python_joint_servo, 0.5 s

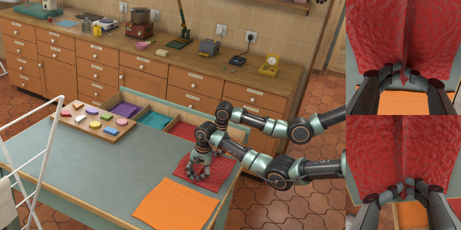R joints 44 -17 53 -13 -96 10, 625 -84 842, 3 0 -100, 100 0 3, 1, tips 0 -7 142, 12 11 145, -12 11 146. L joints 43 -14 55 -11 -97 8, 627 111 841, 3 0 -100, -100 0 -3, 2, tips 0 8 143, 12 -10 145, -12 -11 145. Torso joints 716. Base. Camera 271 1182 1811, 36 -78 -52, -88 -47 9
right.servo_j([0.765, -0.293, 0.921, -0.219, -1.672, 0.174])
right.gripper.move(0.001)
right.move_thumb(0.000, -0.007, 0.142)
right.move_index(0.012, 0.011, 0.145)
right.move_middle(-0.012, 0.011, 0.146)
left.servo_j([0.749, -0.243, 0.961, -0.184, -1.689, 0.138])
left.gripper.move(0.002)
left.move_thumb(0.000, 0.008, 0.143)
left.move_index(0.012, -0.010, 0.145)
left.move_middle(-0.012, -0.011, 0.145)
torso.move(0.716)
base.move(0.000, 0.000, 0.000)

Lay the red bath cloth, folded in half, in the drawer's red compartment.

right.servo_j([0.778, -0.301, 0.981, -0.224, -1.748, 0.165])
right.gripper.move(0.000)
right.move_thumb(0.000, 0.007, 0.135)
right.move_index(0.012, -0.005, 0.138)
right.move_middle(-0.012, -0.004, 0.139)
left.servo_j([0.764, -0.250, 1.015, -0.188, -1.762, 0.132])
left.gripper.move(0.000)
left.move_thumb(0.000, -0.008, 0.134)
left.move_index(0.012, 0.004, 0.139)
left.move_middle(-0.012, 0.004, 0.138)
